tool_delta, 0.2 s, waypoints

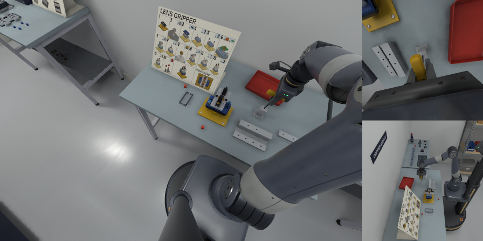R 400 492 336, 0 100 0, 51 0 86, 17. Base. Head 30 64. Camera 611, 0 90 44, 100 0 0

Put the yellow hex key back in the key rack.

R500500521500500500483 B500500500 E499500
